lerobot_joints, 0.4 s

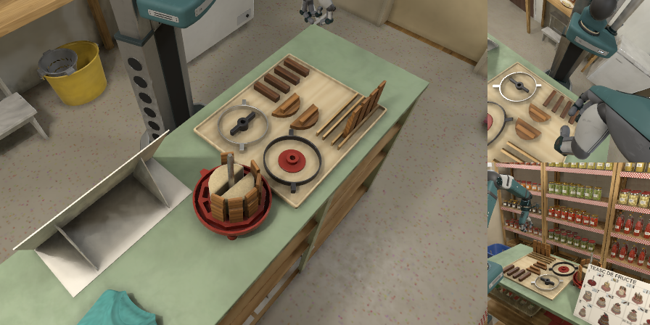R joints 4 29 87 80 -158, 550 -58 324, 30 -25 -92, -86 36 -37, 13, tips 18 27 106, 17 67 108, 6 44 74. Torso joints 697. Base. Camera 720 -993 992, -22 52 -83, 92 39 0
{"j1.pos": 3.6, "j2.pos": 29.3, "j3.pos": 86.8, "j4.pos": 80.1, "j5.pos": -157.7, "grip.pos": 14, "thumb_x.pos": 17.7, "thumb_y.pos": 27.0, "thumb_z.pos": 106.1, "index_x.pos": 17.2, "index_y.pos": 67.1, "index_z.pos": 108.1, "middle_x.pos": 6.4, "middle_y.pos": 43.8, "middle_z.pos": 74.1, "t1.pos": 697.1, "forward.pos": 0.0, "left.pos": 0.0, "turn_left.pos": 0.0}

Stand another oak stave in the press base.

{"j1.pos": 7.7, "j2.pos": 47.1, "j3.pos": 66.5, "j4.pos": 77.6, "j5.pos": -163.7, "grip.pos": 23, "thumb_x.pos": 16.0, "thumb_y.pos": 20.6, "thumb_z.pos": 106.6, "index_x.pos": 16.2, "index_y.pos": 73.5, "index_z.pos": 107.8, "middle_x.pos": 6.4, "middle_y.pos": 43.9, "middle_z.pos": 74.3, "t1.pos": 697.1, "forward.pos": 0.1, "left.pos": 0.0, "turn_left.pos": 0.0}
